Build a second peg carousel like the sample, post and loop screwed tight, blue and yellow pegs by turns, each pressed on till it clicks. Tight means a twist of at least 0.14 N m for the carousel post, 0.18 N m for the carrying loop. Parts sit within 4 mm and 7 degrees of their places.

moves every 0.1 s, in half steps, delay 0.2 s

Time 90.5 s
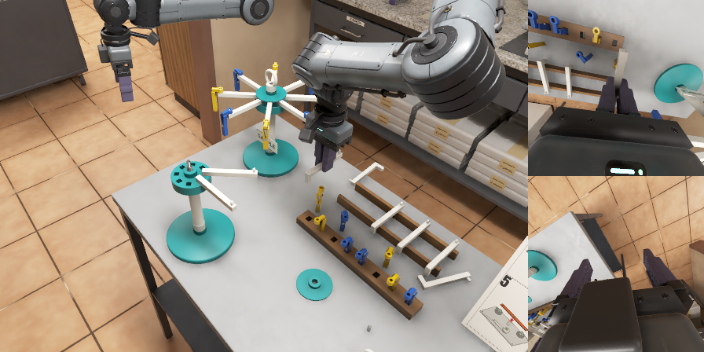C544 R408648487491600497460500592094e493607530 L532661427500600500434500575011e557565363

L392452490500498500500e431438521
L391454488500496500500e436438525
L391458488
L390462490500498500500
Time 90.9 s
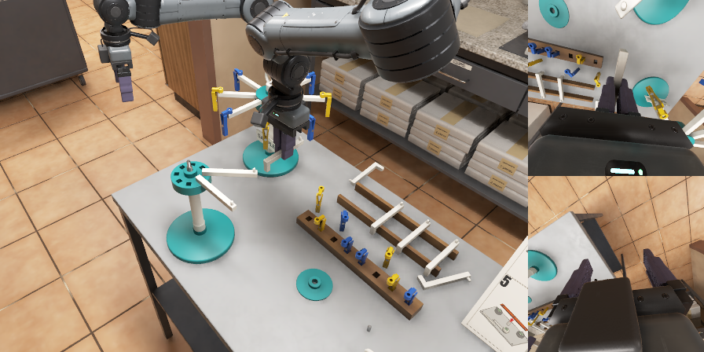C544 R408648487491600497460500592094e493606530 L506649424501600500432500573011e539549367

L400468491
L412478492499498502500e452464536
L442496493e465468527
L470508495e486494512
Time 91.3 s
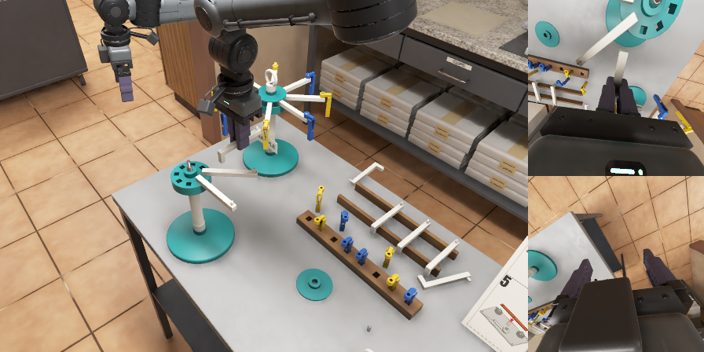C544 R408648487491600497460500592094e493606530 L485641422501600500431501572011e531545372

L492514498
L498512499
L500506500
L502504501
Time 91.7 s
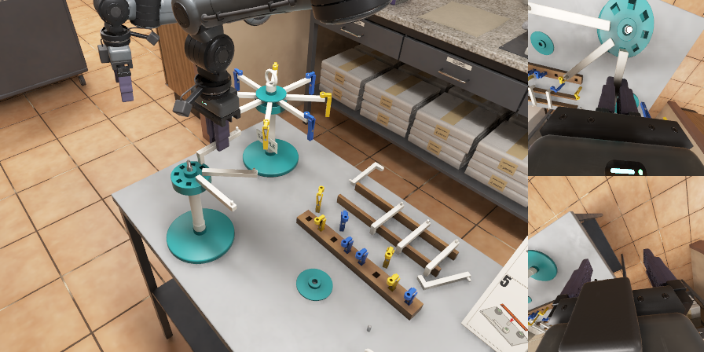C544 R408648487491600497460500592094e493607530 L477642421500600500430500572011e526543376

hold
hold
hold
L500502500
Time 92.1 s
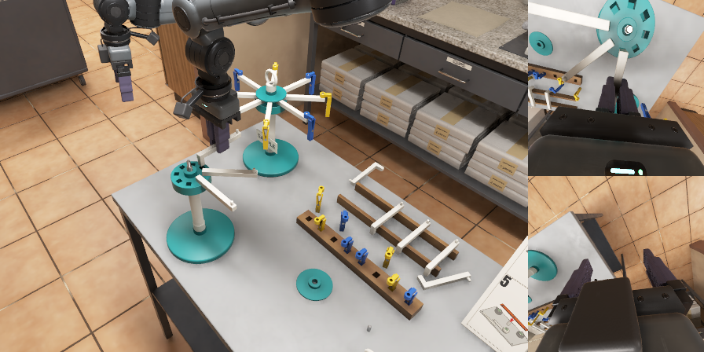C544 R408648487491600497460500592094e493607530 L477643421500600500430500572011e526543376

L500506500
L500510500
L500510500
L500510500
L500510500
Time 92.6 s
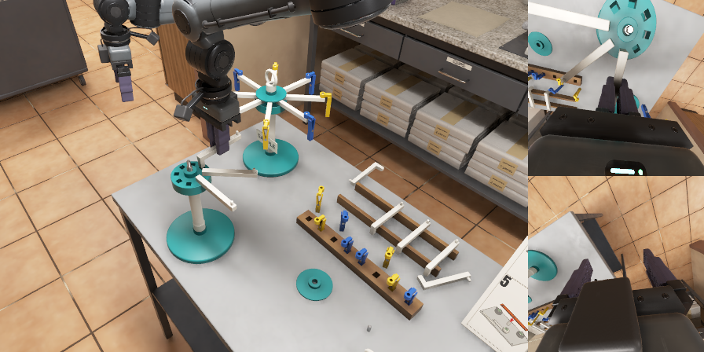C544 R408648487491600497460500592094e493607530 L477645421500600500430500572011e526544377

L500510500
L500510500
L500510500
L500510500
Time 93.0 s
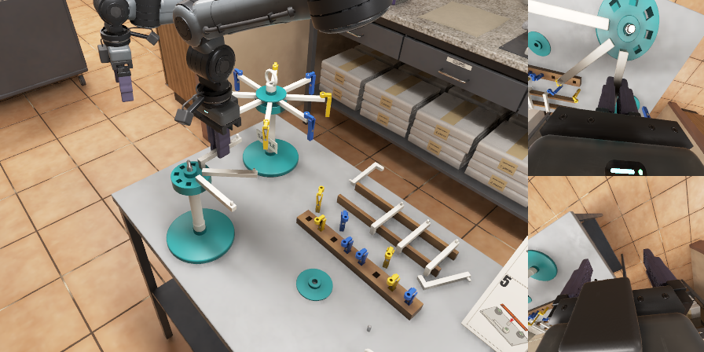C544 R408648487491600497460500592094e493607530 L477647421500600500430500572011e526545377

L500510500
L500510500
L500508500
hold
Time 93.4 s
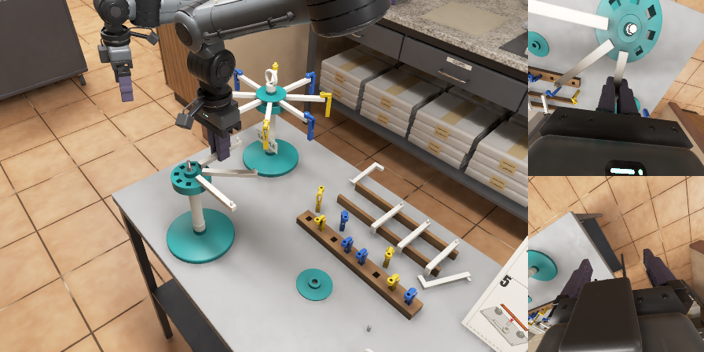C544 R408648487491600497460500592094e493607530 L477649421500600500430500572011e525547377

hold
hold
L500500500500500500514
L500500500500500500513
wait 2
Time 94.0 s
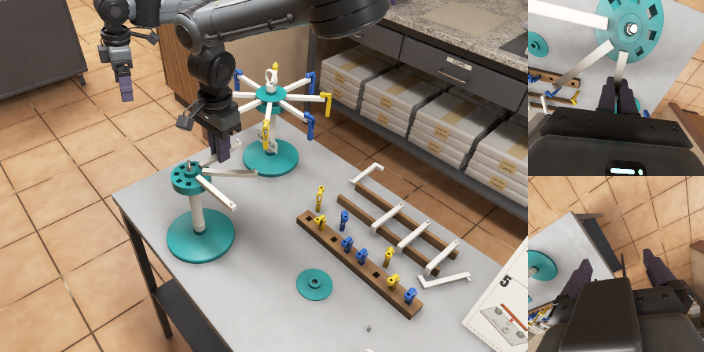C544 R408648487491600497460500592094e493607530 L477650421500600500430500572011e525547377

hold
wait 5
L500490500
L500480500500500500505
L502462499
